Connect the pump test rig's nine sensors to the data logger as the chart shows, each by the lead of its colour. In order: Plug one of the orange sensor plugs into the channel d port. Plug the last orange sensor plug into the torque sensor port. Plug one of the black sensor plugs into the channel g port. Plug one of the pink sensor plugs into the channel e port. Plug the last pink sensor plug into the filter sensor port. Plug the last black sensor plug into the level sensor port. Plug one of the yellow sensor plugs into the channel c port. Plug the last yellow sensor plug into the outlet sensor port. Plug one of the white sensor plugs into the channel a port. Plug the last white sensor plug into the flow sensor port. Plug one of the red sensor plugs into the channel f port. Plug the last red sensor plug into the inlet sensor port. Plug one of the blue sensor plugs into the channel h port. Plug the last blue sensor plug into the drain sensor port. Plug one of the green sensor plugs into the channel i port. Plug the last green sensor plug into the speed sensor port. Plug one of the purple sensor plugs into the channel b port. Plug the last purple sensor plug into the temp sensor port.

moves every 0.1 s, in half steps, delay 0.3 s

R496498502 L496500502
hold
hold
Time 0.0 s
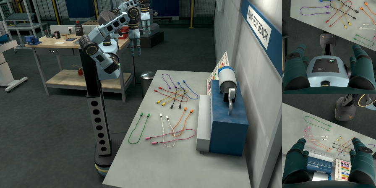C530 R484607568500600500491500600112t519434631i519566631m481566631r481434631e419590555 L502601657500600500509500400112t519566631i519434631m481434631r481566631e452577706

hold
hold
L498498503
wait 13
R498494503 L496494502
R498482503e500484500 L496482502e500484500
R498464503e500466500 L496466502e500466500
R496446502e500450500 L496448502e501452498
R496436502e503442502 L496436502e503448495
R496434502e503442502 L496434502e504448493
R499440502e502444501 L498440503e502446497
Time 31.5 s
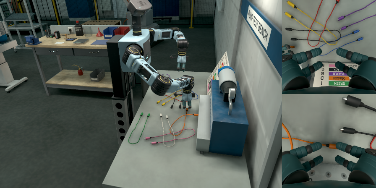C530 R566721575499600500498500600028t519478609i519522609m481522609r481478609e517643520 L568680644500600500525500597029t519523609i519477610m481477610r481523610e563626720

R494492487500414500500e502478492
R496490488500416500500
R499490490500416500500
R501490491500416500500
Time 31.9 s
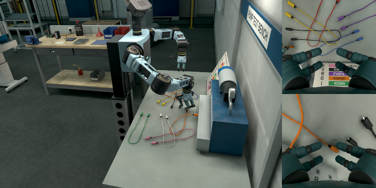C530 R565720572499600500451500587029t519477609i519522609m481523609r481478609e517640518 L568680644500600500525500597029t519523609i519477610m481477610r481523610e563626720

R501492491500420500500
R500492493500432500500
R500494496500446500500
R498496499500466500500
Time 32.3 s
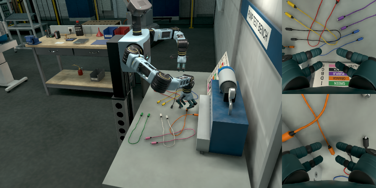C530 R565718571499600500420500559029t519477609i519522609m481523609r481478609e517638518 L568681644500600500525500597029t519523609i519477610m481477610r481523610e563626720

hold
hold
hold
hold
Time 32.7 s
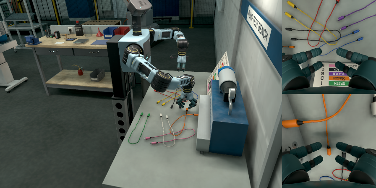C530 R565718570499600500406500533029t519477609i519522609m481523609r481478609e517636517 L568680644500600500525500597029t519523609i519477610m481477610r481523610e563626720

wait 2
R505524508498494499500t500502499i500497499m500498499r500502499
R509548512498488499500t500507496i500490495m500490495r500510495
R509566512498488499500t500503498i500496498m500496498r500504498
R504568509t500507496i500489494m500489494r500511494
R501554505t500499502i500503503m500502503r500497503
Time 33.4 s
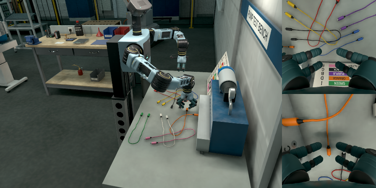C530 R566721571500600499405500530024t519480608i519520608m481520608r481480608e519638519 L568680644500600500525500597029t519523609i519477610m481477610r481523610e563626720

R499538502
hold
Rr500497502
hold
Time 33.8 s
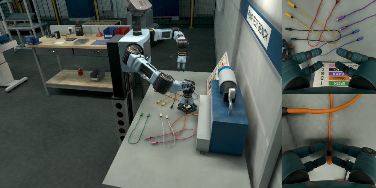C530 R567730572499600499404500527018t519482608i519516607m481516607r481484607e520642522 L568680644500600500525500597029t519523609i519477610m481477610r481523610e563626720

hold
Rt500505500i500495500m500496501r500504501
hold
Rt500505500r500504500
R497502501t500505500i500495500m500495500r500505500
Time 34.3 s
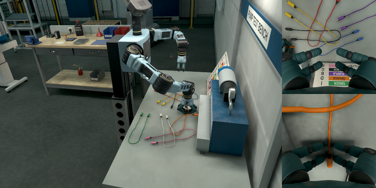C530 R567731572500600499404500527020t519482609i519518609m481518608r481482609e520643523 L568680644500600500525500597029t519523609i519477610m481477610r481523610e563626720

Rt500505500i500495500m500500501r500505500
Rt500505500i500495500m500501500r500499500
Rt500505500i500495500
Rt500505500i500495500
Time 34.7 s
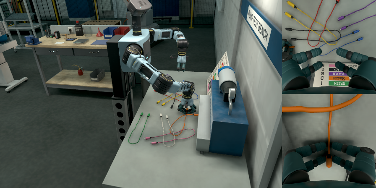C530 R567731572500600499404500527007t519489609i519512609m481514609r481486609e520643522 L568680644500600500525500597029t519523609i519477610m481477610r481523610e563626720

Rt500505500i500495500
Rt500505500i500495500
R498502499t500505496i500492494m500492495r500509495
Rt500510490i500484486m500483488r500517488
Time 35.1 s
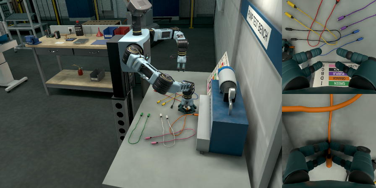C530 R567731572500600499404500527000t519493610i519508609m481515609r481485609e520643523 L568680644500600500525500597029t519523609i519477610m481477610r481523610e563626720

Rt500514485i500479477m500479481r500522481
Rt500513487i500480480m500480483r500520483
R498488499r500519483
R497466498e502478489
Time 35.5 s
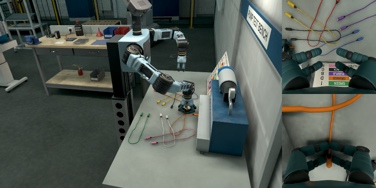C530 R567731572500600499404500527000t519495608i519506608m481512607r481488607e520643523 L568681644500600500525500597029t519523609i519477610m481477610r481523610e563626720

R491430492
R478390482
R467370473
R461372467t500512489
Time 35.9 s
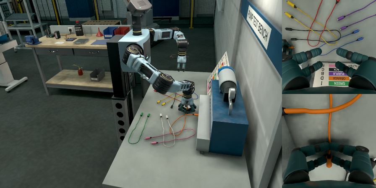C530 R567729572500600499404501527000t519495608i519506608m481512607r481488607e520642522 L568681644500600500525500597029t519523609i519477610m481477610r481523610e563626720

R466402470
R478440482
hold
hold
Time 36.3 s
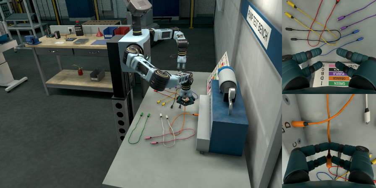C530 R562707567501600499404501527000t519495607i519506608m481512607r481488607e513631512 L568680644500600500525500597029t519523609i519477610m481477610r481523610e563626720

hold
hold
hold
R485484486500514500500
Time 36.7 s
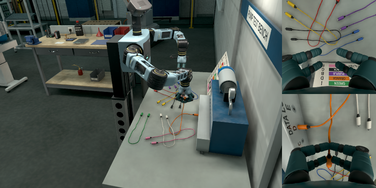C530 R561704566500600499404501527000t519495607i519506608m481512607r481488607e512629511 L568681644500600500525500597029t519523609i519477610m481477610r481523610e563626720

R472470469500530500500
R458454454500550500500
R451448445500566500500
R450448444502576501500
R452450443502582501500
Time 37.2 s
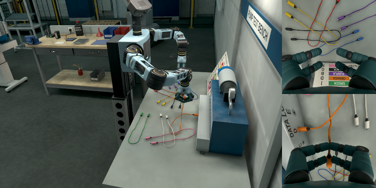C530 R558701563500600499407501536000t519495607i519506608m481512607r481488607e507628508 L568681644500600500525500597029t519523609i519477610m481477610r481523610e563626720

R460454443501584503500e432476478
R468460441499584502500e437472481
R478468440499584502500e445476486
R489476437500584500500
